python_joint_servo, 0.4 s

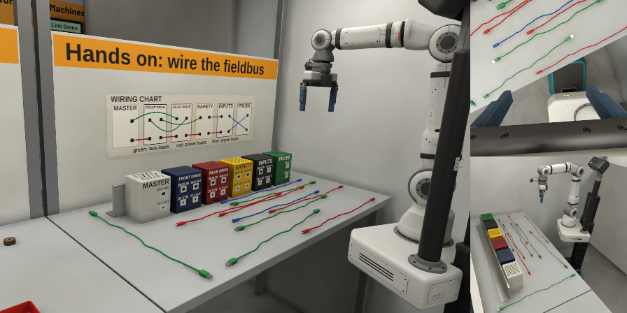R joints -29 -3 97 0 86 29, 400 190 422, 0 0 -100, 0 -100 0, 110. Torso joints 521. Base. Camera -647 963 510, 89 -40 -21, -40 -92 6
arm.servo_j([-0.511, -0.049, 1.689, 0.000, 1.502, 0.511])
arm.gripper.move(0.110)
torso.move(0.521)
base.move(0.000, 0.000, 0.000)

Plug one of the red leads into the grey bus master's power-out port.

arm.servo_j([-0.513, -0.052, 1.691, 0.000, 1.502, 0.513])
base.move(0.010, 0.001, 0.119)
